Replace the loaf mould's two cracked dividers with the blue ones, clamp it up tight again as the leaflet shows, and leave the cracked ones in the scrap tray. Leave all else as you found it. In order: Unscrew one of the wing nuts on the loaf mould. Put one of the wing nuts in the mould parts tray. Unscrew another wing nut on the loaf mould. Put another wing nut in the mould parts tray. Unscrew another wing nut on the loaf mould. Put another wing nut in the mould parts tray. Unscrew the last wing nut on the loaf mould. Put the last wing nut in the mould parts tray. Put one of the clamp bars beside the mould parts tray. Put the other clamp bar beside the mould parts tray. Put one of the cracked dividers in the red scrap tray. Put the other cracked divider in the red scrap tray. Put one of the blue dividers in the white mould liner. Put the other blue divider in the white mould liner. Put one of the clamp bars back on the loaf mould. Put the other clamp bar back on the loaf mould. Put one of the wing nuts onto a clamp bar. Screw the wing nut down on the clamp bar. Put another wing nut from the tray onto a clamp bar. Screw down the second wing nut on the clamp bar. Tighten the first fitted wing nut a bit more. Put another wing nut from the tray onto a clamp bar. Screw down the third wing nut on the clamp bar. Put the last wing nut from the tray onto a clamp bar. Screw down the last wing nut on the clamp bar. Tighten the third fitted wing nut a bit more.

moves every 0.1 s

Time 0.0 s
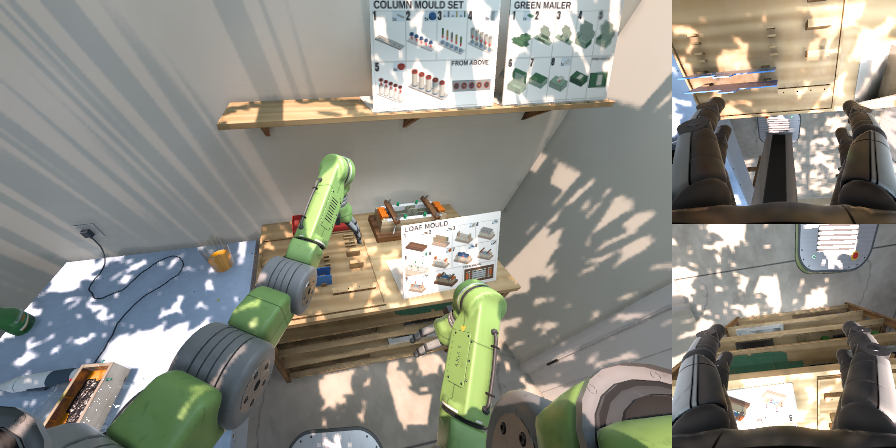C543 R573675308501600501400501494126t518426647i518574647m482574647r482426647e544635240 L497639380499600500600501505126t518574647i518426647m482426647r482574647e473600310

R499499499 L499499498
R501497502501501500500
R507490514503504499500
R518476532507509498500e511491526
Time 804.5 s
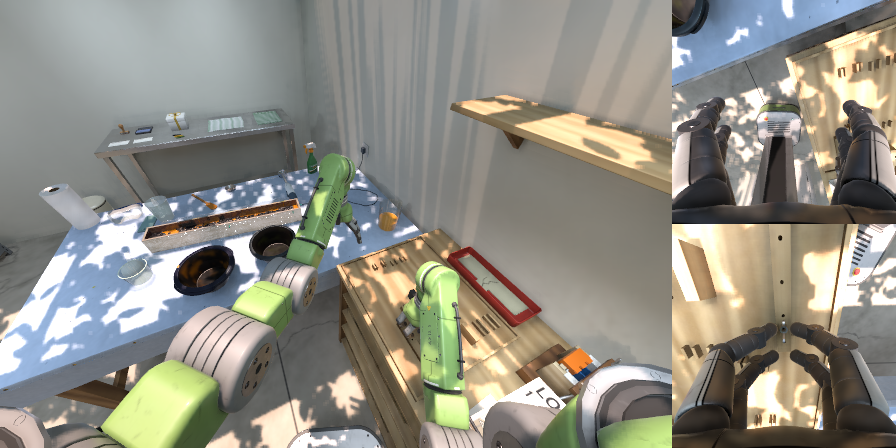C543 R557678322501600500408501460014t519485647i518515647m482515647r482486647e546637249 L497639380499600499600501505126t518574647i518426647m482426647r482574647e473601311

R500503499
hold
hold
hold
hold
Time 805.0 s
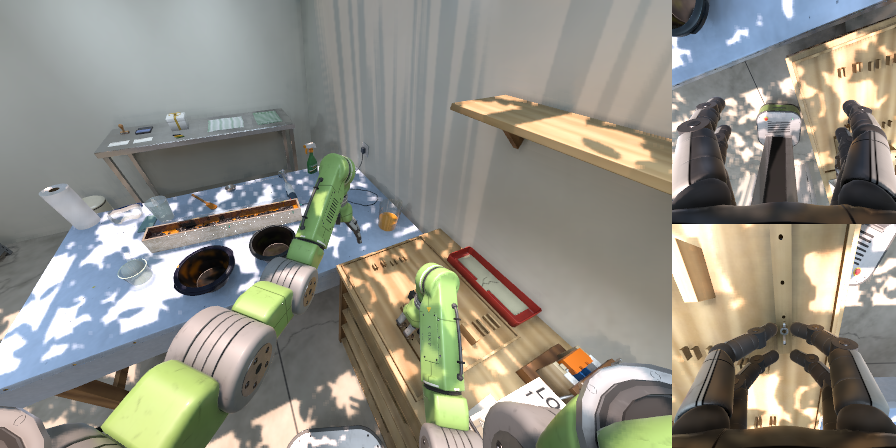C543 R557679322501600500408501460014t519485647i518515647m482515647r482486647e546638249 L497638380499600499600501505126t518574647i518426647m482426647r482574647e473601311

R499502499
R499505499500501500500
R499507500
R499507499500501500500
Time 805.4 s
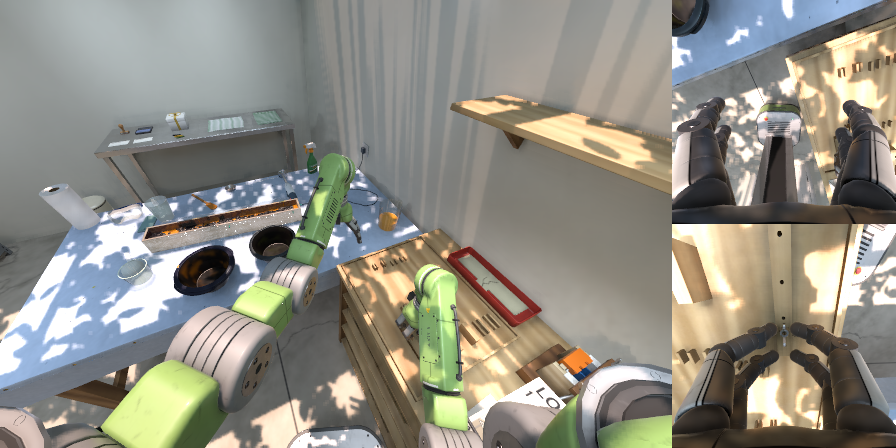C543 R557681322501600500408501461014t519485647i518515647m482515647r482486647e546639249 L497638380499600499600501505126t518574647i518426647m482426647r482574647e473601311

R499507499
R499508499
R499508499
R499508499
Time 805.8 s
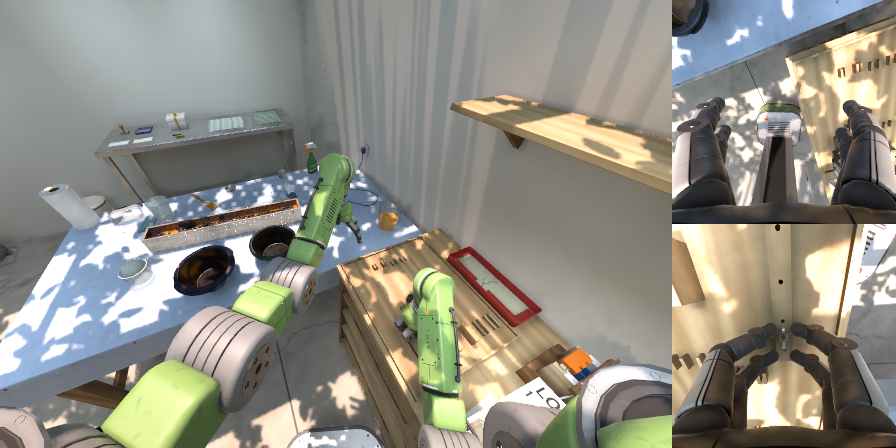C543 R556685322501600500408500462014t519485647i518515647m482515647r482486647e546640248 L497638380499600499600501505126t518574647i518426647m482426647r482574647e473601311

R500506499
R499504499
hold
R499500499
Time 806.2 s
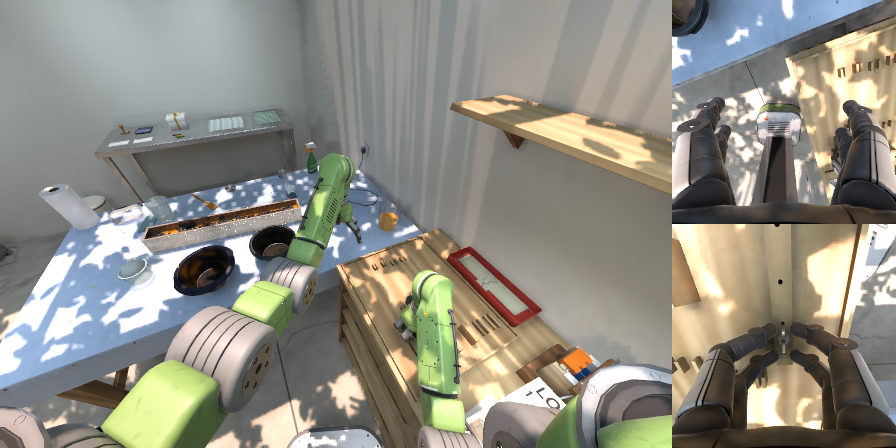C543 R556687322501600500408501462014t519485647i518515647m482515647r482486647e546641248 L497638380499600499600501505126t518574647i518426647m482426647r482574647e473601311

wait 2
Rt500503500i500497500m500497500r500503500
Rt500505500i500495500m500495500r500505500
R500500499t500505500i500495500m500495500r500506500
Rt500505500i500494500m500495500r500506500
Rt500505500i500494500m500495500r500506500
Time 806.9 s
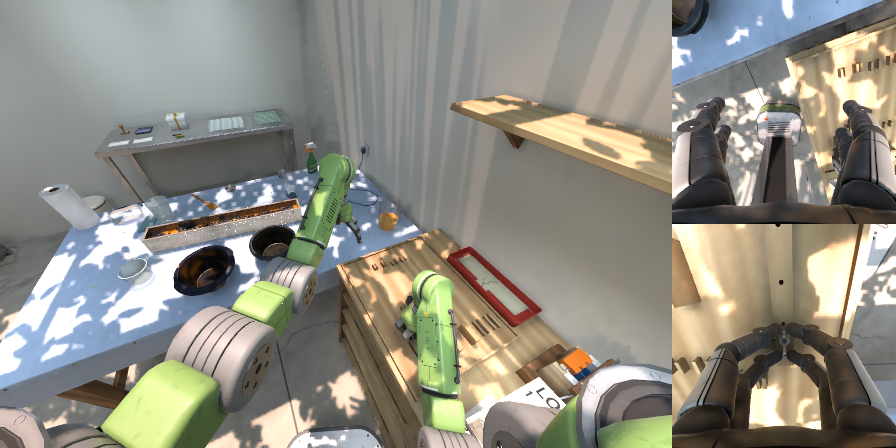C543 R557687322501600500408500462003t519491647i518510647m482510647r482491647e546641248 L497638380499600499600501505126t518574647i518426647m482426647r482574647e473601311

Rt500505500i500494500m500495500r500505500
Rt500502499i500495498m500495498r500505498
Rt500506496i500490494m500490494r500510494
Rt500509494i500485491m500485491r500515491
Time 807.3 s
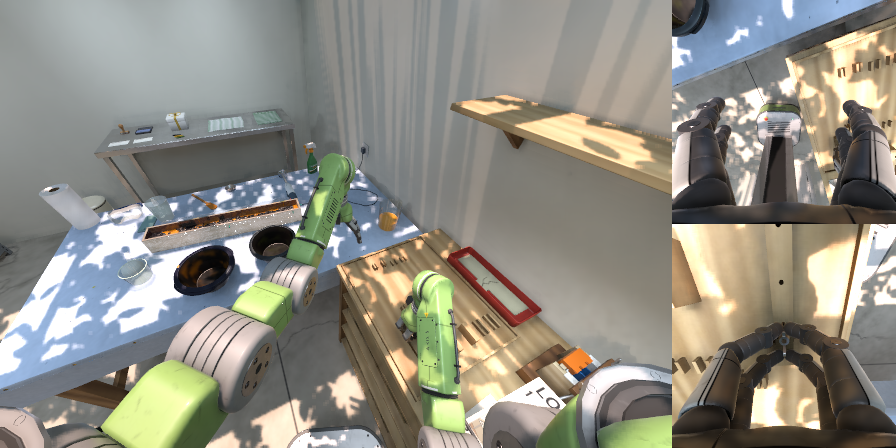C543 R557687322501600500408501462000t519492647i518507647m482508647r482493647e546641248 L497638380499600499600501505126t518574647i518426647m482426647r482574647e473601311

Rt500510495m500486493
Ri500487494r500514494
Rr500513494
hold
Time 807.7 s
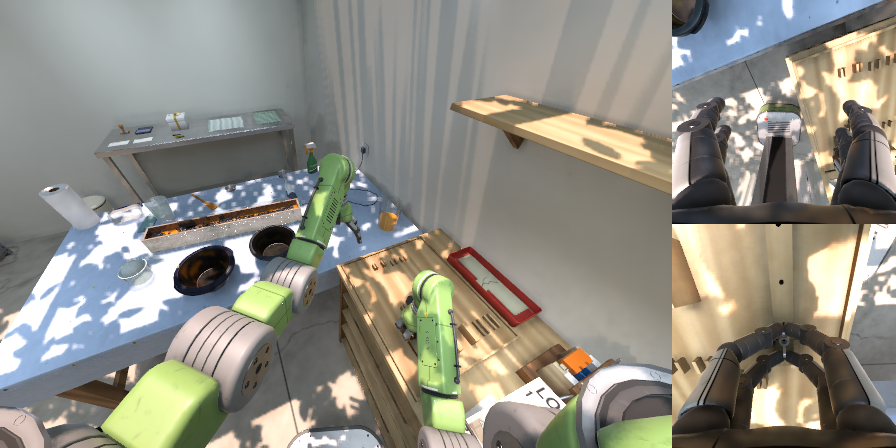C543 R557687322501600500408501462000t519493646i518507646m482507646r482494646e546641248 L497638380499600499600501505126t518574647i518426647m482426647r482574647e473601311

hold
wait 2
R499497499 L498497498
R499490499e500491501 L498490498e500491500
R499481499e500483501 L499481498e500482500
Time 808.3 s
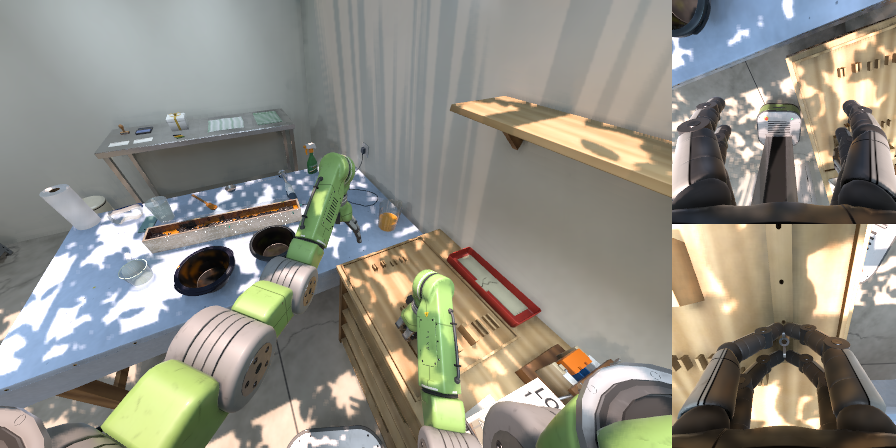C543 R557686322501600500408501462000t519493646i518507646m482507646r482494646e546642248 L497638380499600499600501505126t518574647i518426647m482426647r482574647e473602311

R499475499e500478501 L499474497e500476501
R499473498e500477502 L499473497e500476501
R499475499e500478501 L498475497e500477501
R499480499e500479501 L498479498e499479500
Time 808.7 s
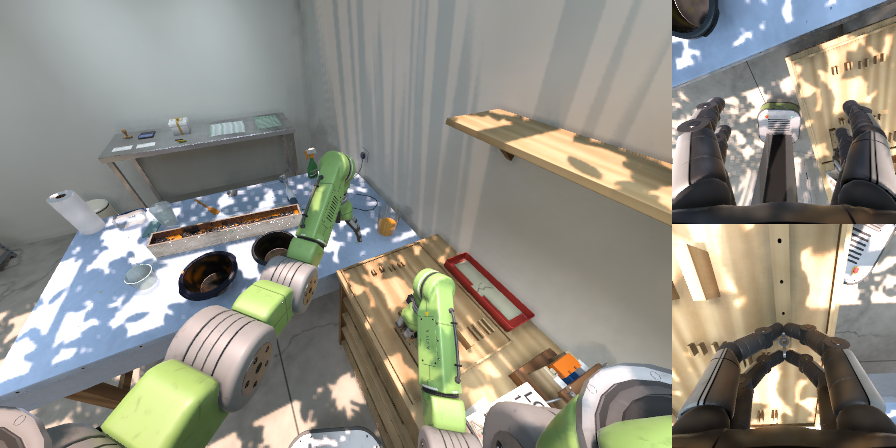C543 R557685322501600500408501462000t519493646i518507646m482507646r482494646e546642248 L497637380499600500600501505126t518574647i518426647m482426647r482574647e473602312

R500486499e500482500 L498485498e499482499
L499493498
hold
hold
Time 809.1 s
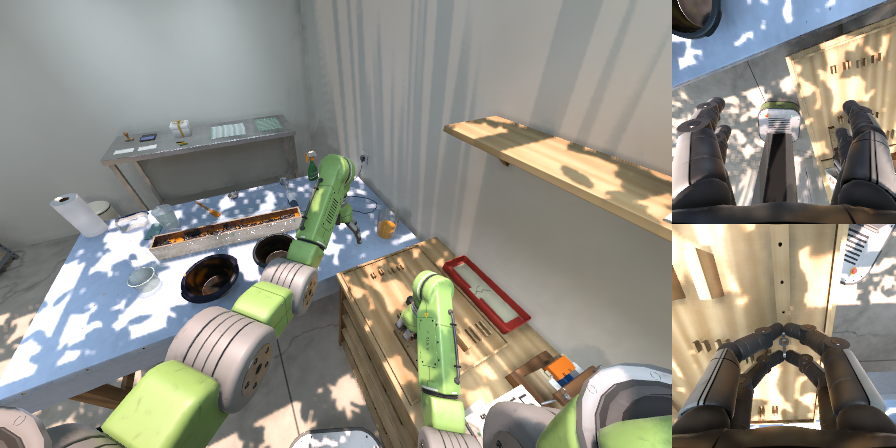C543 R557687322501600500408500462000t519493646i518507646m482507646r482494646e546641248 L497639380499600499600501505126t518574647i518426647m482426647r482574647e473601311

hold
hold
R508494501501498500500
R519488504501494500500
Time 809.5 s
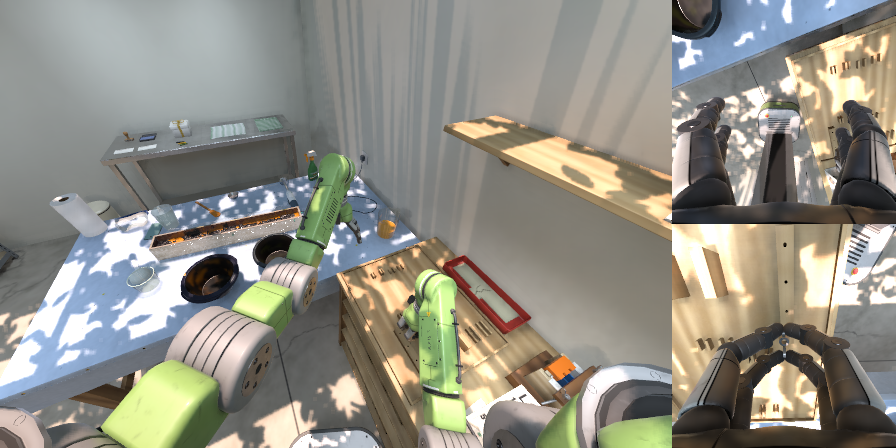C543 R559686323500600501409501460000t519493646i518507646m482507646r482494646e546641248 L497638380499600499600501505126t518574647i518426647m482426647r482574647e473601311

R531482507500491500500
R539479508500488500500
R543478506500487499500
R543479504500487499500
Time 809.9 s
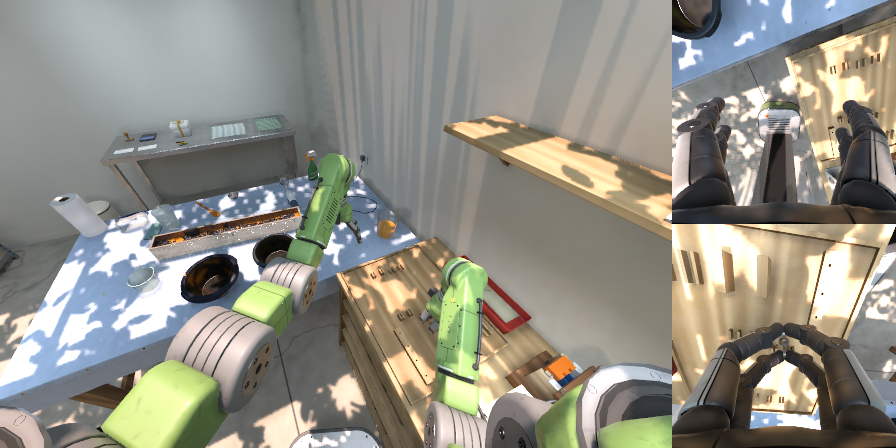C543 R576677326500600501417500445000t519493646i518507646m482507646r482494646e549636255 L497638380499600499600501505126t518574647i518426647m482426647r482574647e473601311

R542481502500487499500
R542482501500486499500
R543483497500485499500
R545484493500484499500
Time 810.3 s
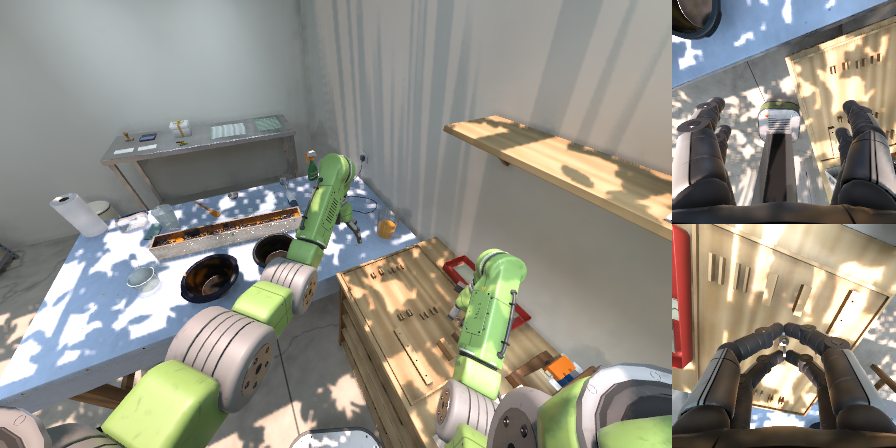C543 R594670326500600501430500429000t519493646i518507646m482507646r482494646e555630261 L497638380499600499600501505126t518574647i518426647m482426647r482574647e473601311

R547486487500484499500
R548486482500484499500
R546488478500484499500
R543489476500484499500
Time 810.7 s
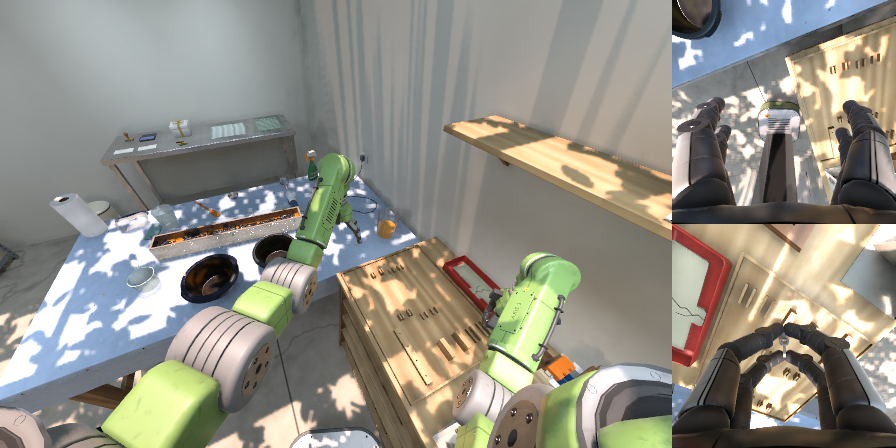C543 R614666319500600501448500414000t519493646i518507646m482507646r482494646e563624263 L497638380499600499600501505126t518574647i518426647m482426647r482574647e473601311

R538492473500484499500
R534495470500484499500
R531497467500485499500
R530497464500486499500
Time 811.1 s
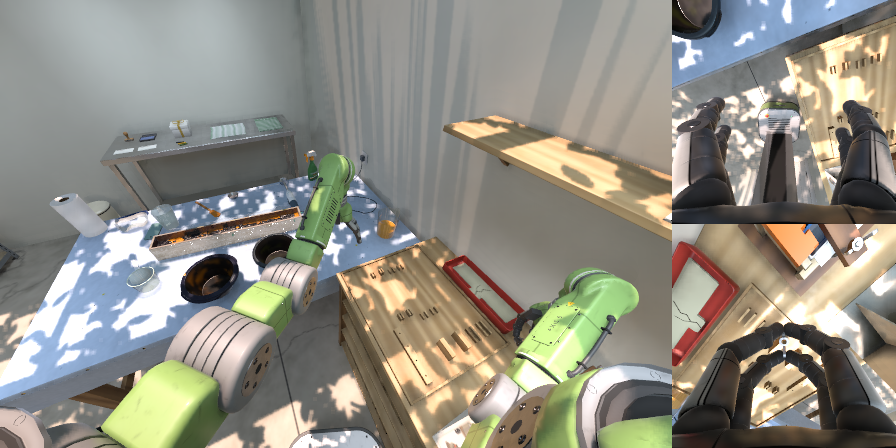C543 R628664306500600501469501405000t519493646i518507646m482507646r482494646e568620261 L496638380499600499600501505126t518574647i518426647m482426647r482574647e473601311

R529498461500486500500
R529498458500486499500
R527498456500487499500
R524498455499487499500
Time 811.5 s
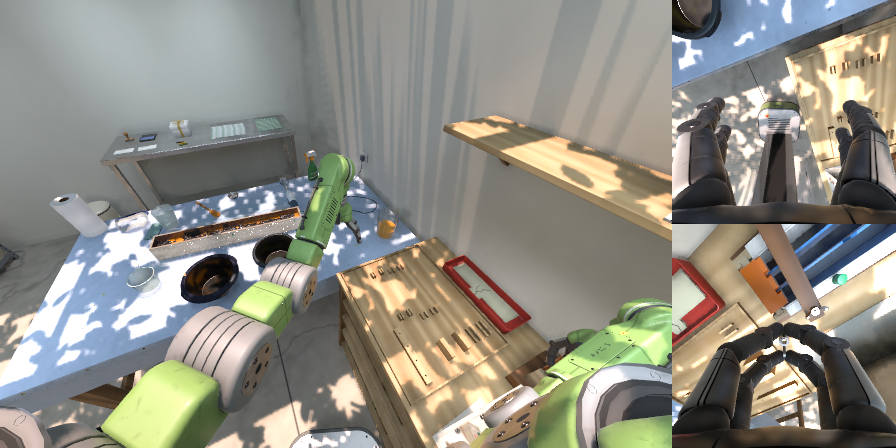C543 R640664289500600501488501401000t519493646i518507646m482507646r482494646e572618257 L496638380499600499600501505126t518574647i518426647m482426647r482574647e473601311

R521498454499486499500
R517499454500486500500
R513500453500488500500
R512500452499489499500
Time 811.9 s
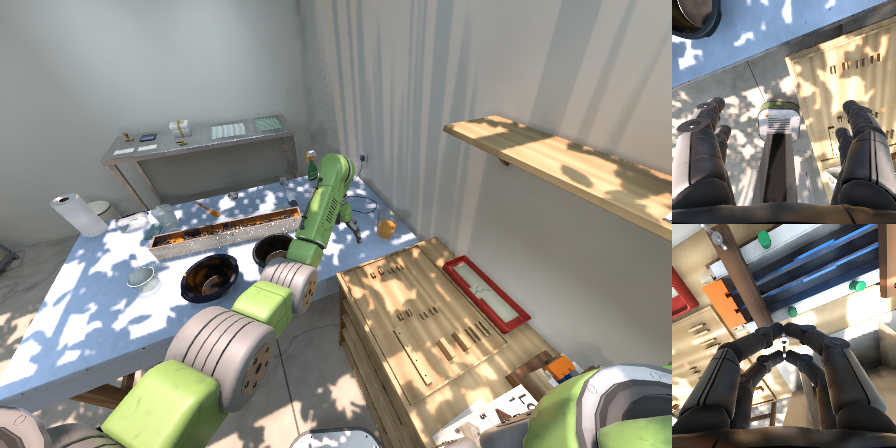C543 R648664270499600501507501400000t519493646i518507646m482507646r482494646e574616251 L496638380499600499600501505126t518574647i518426647m482426647r482574647e473601311

R512501451499488499500
R512502451500488500500
R511503452500488500500
R511504452499489500500
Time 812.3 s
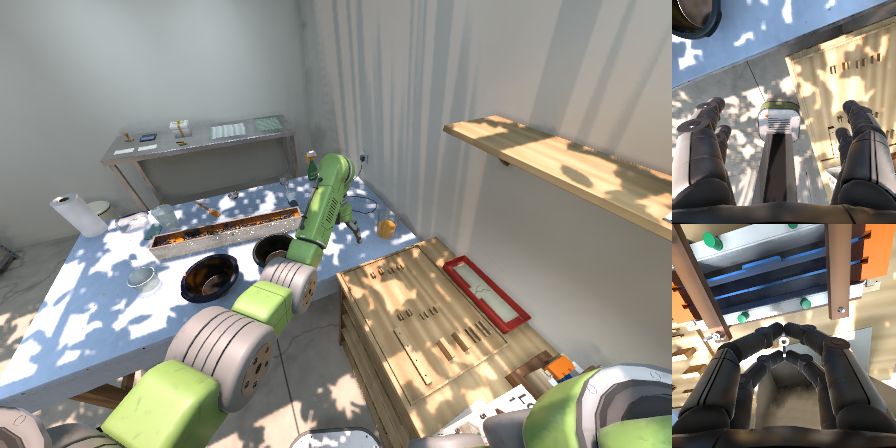C543 R652665253499600502522502403000t519493646i518507646m482507646r482494646e577614246 L496638380499600499600501505126t518574647i518426647m482426647r482574647e473601311

R510506452499490499500
R507508454499491499500
R504509462500494499500
R501508472500496500500
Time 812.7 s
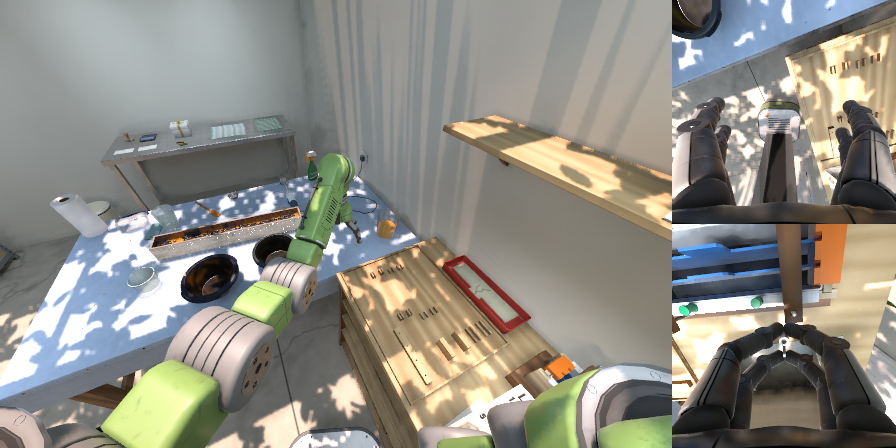C543 R656669233499600502535502406000t519493646i518507646m482507646r482494646e579614241 L496638380499600499600501505126t518574647i518426647m482426647r482574647e472601311

R500504485
R499501495
R499499499i501487494m501488495r501513494
hold
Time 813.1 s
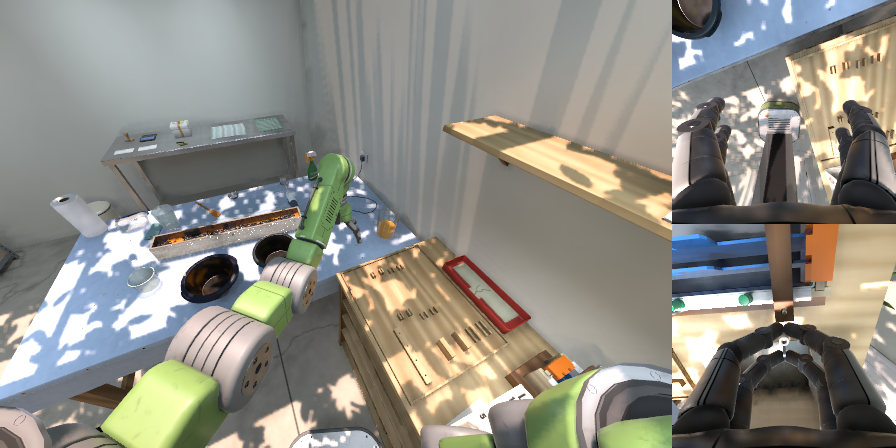C543 R656670231499600501536501407000t519493646i518507646m482507646r482494646e580614239 L496638380499600499600501505126t518574647i518426647m482426647r482574647e472601311

hold
hold
R503500500
R507501501
R511502503
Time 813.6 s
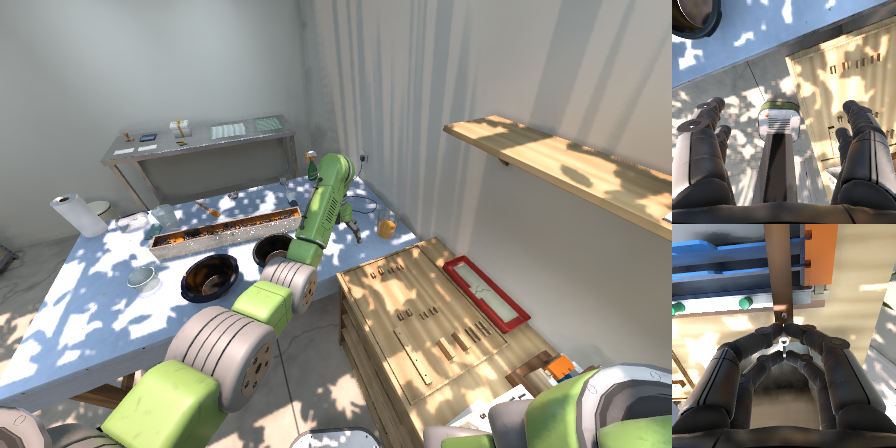C543 R657670232499600501536501407000t519493646i518507646m482507646r482494646e582614239 L496638380499600499600501505126t518574647i518426647m482426647r482574647e473601311

R513502504
R512501504
R508501502
hold
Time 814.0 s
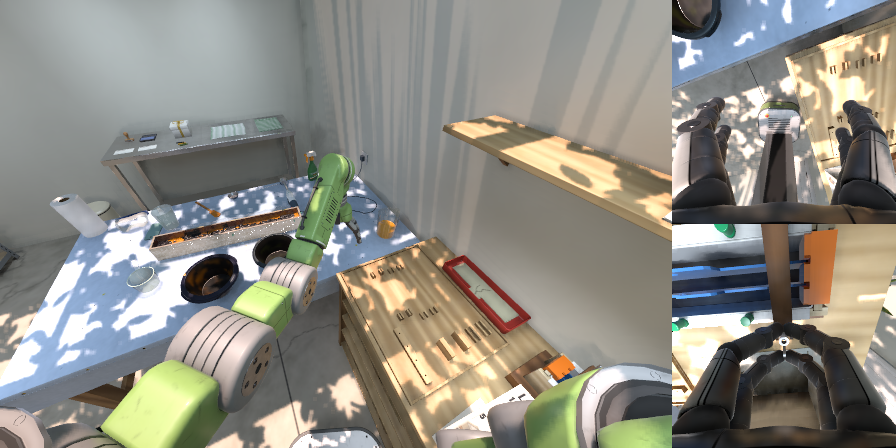C543 R662671233499600501536501407000t519493646i518507646m482507646r482494646e586614240 L496638380499600499600501505126t518574647i518426647m482426647r482574647e472601311

R500499499
hold
hold
Rt499510495i501487494m501487494r501513494
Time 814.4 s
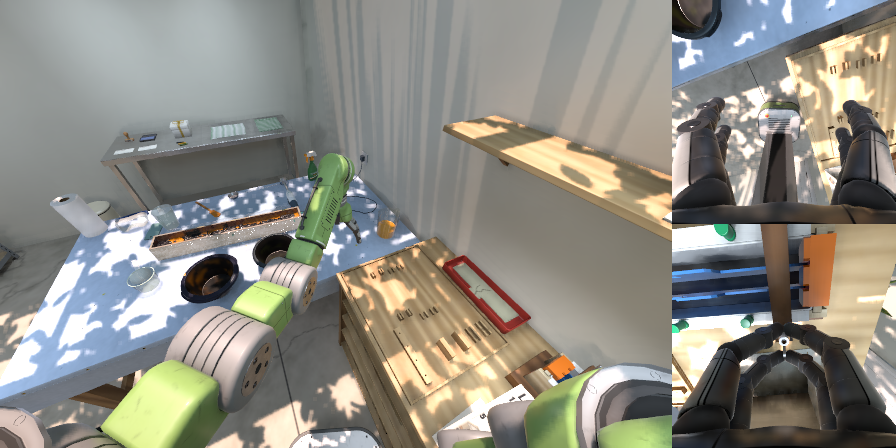C543 R663671233499600501536501407000t519493646i518507646m482507646r482494646e586614240 L496638380499600499600501505126t518574647i518426647m482426647r482574647e473601311

R499500499
R499501499
R499502499
R499502499
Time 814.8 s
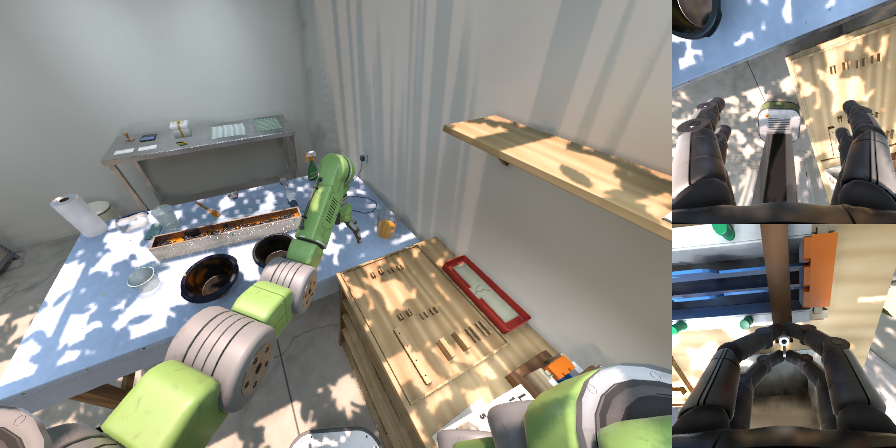C543 R663672233499600501536501407000t519493646i518507646m482507646r482494646e586614240 L496638380499600499600501505126t518574647i518426647m482426647r482574647e472601311

R499501499
R498501499
R498501499
R499502499
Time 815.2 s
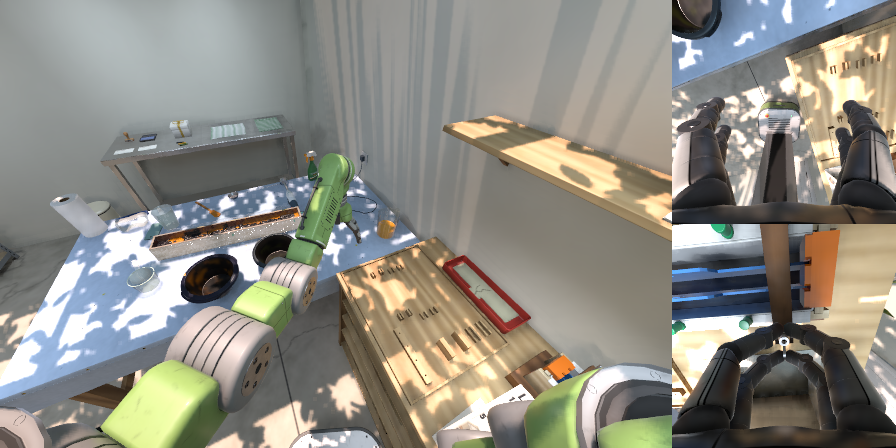C543 R663673233499600501536501407000t519493646i518507646m482507646r482494646e586615240 L496638380499600499600501505126t518574647i518426647m482426647r482574647e472601311

R499502499
R499502499
hold
R499501499
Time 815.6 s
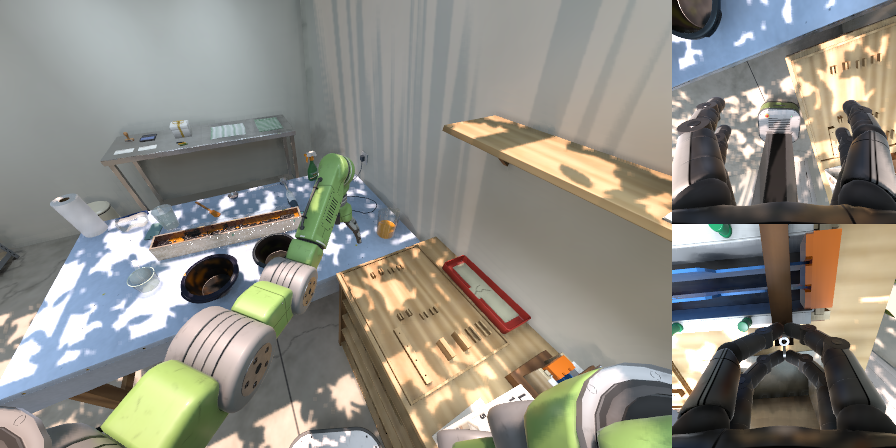C543 R663674233499600501536501407000t519493646i518507646m482507646r482494646e586615240 L496638380499600499600501505126t518574647i518426647m482426647r482574647e472601311

R499502499
hold
hold
R499500498
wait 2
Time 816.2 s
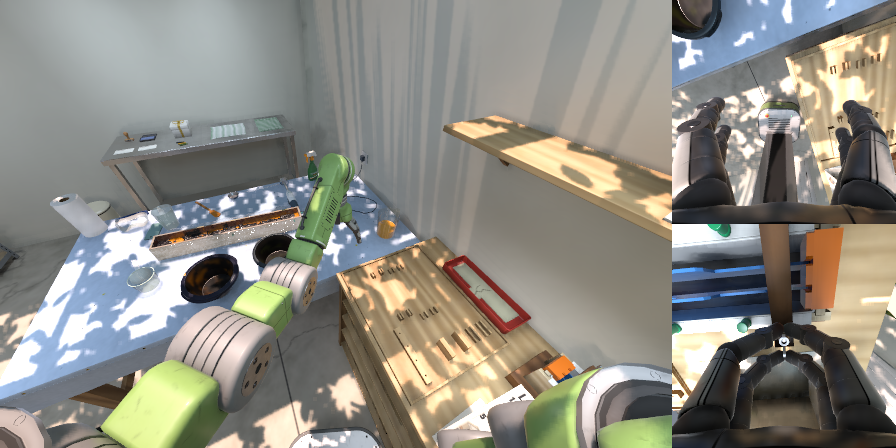C543 R663675233499600501536501407000t519493646i518507646m482507646r482494646e586615239 L496638380499600499600501505126t518574647i518426647m482426647r482574647e473601311

Rt500505498i501493497m501494497r501507497
R499500499t499500500i500499500m500499500r500501500
R499500499500509500500t500499500i500501500m500501500r500499500
R499500500500526500500m500501500
R499500500500542500500
